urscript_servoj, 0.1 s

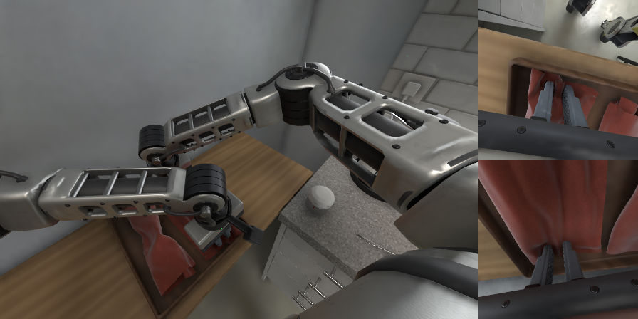R joints 88 7 -108 84 -106 66 59, 483 30 21, 27 5 -96, -40 91 -7, 16. L joints 77 7 -99 111 -108 83 -51, 288 -56 19, 3 -6 -100, -40 92 -7, 16. Torso joints 483. Base. Head -22 45. Camera 115 -30 448, 66 -27 -71, -37 -93 0
servoj([1.5424, 0.1292, -1.8852, 1.4720, -1.8448, 1.1588, 1.0266]) # right
rq_move(218) # right
servoj([1.3430, 0.1188, -1.7207, 1.9297, -1.8893, 1.4401, -0.8883]) # left
rq_move(218) # left
set_torso([0.483])
set_base([0.000, 0.000, 0.0000])
set_head([-0.3844, 0.7847])

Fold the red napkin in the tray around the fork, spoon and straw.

servoj([1.5371, 0.1195, -1.8887, 1.4619, -1.8458, 1.1608, 1.0267]) # right
rq_move(221) # right
servoj([1.3377, 0.1292, -1.7257, 1.9379, -1.8971, 1.4318, -0.8880]) # left
set_head([-0.3832, 0.7847])
